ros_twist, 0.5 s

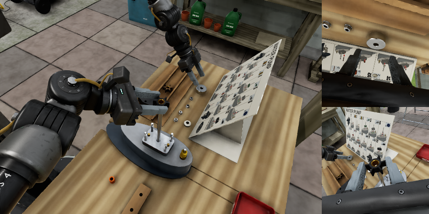R 505 182 1088, 69 59 -43, 65 -76 0, 41. L 567 561 868, 61 -11 -78, 17 99 0, 58. Base. Camera 602 -128 1468, -18 61 -77, 94 34 5

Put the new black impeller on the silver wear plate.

right_twist: {linear: {x: 0.000, y: -0.001, z: -0.016}, angular: {x: 0.00, y: 0.00, z: 0.00}}
right_gripper: {position: 0.031}
left_twist: {linear: {x: 0.000, y: 0.000, z: 0.000}, angular: {x: 0.00, y: 0.00, z: 0.00}}
left_gripper: {position: 0.058}
cmd_vel: {linear: {x: 0.000, y: 0.000}, angular: {z: 0.000}}
